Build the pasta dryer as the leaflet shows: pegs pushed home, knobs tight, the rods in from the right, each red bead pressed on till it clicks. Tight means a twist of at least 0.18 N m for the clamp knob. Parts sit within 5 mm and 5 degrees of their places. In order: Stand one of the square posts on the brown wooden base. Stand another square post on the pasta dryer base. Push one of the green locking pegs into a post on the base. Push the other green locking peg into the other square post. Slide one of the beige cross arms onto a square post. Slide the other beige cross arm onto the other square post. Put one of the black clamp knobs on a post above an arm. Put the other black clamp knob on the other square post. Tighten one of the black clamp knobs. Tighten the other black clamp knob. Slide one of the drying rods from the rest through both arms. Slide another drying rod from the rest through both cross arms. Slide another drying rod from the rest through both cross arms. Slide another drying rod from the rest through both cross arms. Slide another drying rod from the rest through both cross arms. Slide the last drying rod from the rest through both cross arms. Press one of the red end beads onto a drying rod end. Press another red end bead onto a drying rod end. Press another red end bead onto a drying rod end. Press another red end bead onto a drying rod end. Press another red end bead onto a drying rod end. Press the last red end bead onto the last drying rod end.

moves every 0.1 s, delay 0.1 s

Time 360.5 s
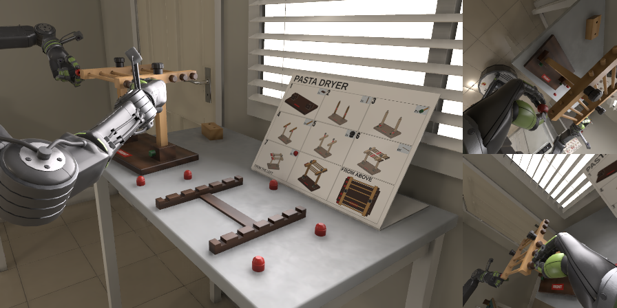C519 R440536486433500574574500567000t515544623i524550625m505548624r490543556l478542551e437548360 L380536553564502423488402487013t515467623i524439625m506438624r490457556l478458551e287512536

hold
L500499498
hold
hold
R495498502
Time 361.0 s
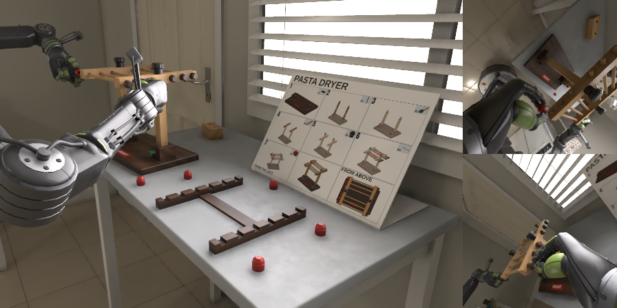C519 R440536486433500574574500567000t515544623i524550625m505548624r490543556l478542551e437548360 L380536553564502423488402487013t515467623i524439625m506438624r490457556l478458551e287512536

R491498505
R492498506
R493499505
R495499504
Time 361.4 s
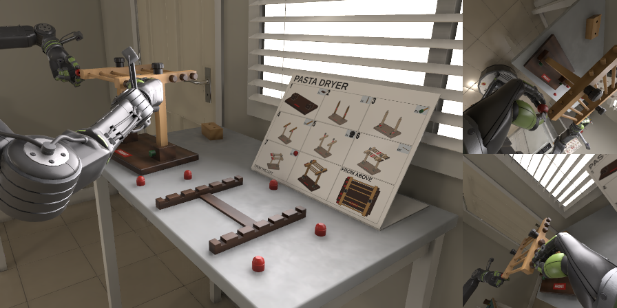C519 R437536488433499574574500567000t515544623i524550625m505548624r490543556l478542551e438547362 L380536553564502423488402487013t515467623i524439625m506438624r490457556l478458551e287512536

R495499503 L500498498t503483494i499507498m499509497
hold
hold
hold
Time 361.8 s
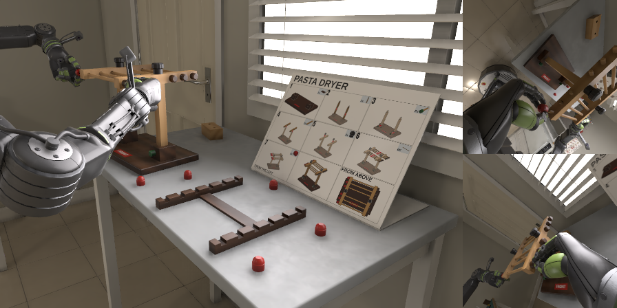C519 R436536490433499574574500567000t515544623i524550625m505548624r490543556l478542551e439546363 L380536553564502423488402487012t517466623i524439625m505439625r490457556l478458551e287512536

R503499495 L503498495
R505498492 L506498492t500487496i499507498m500506497
R504499493 L508499490t499490497i499506498m500505498
L507499490
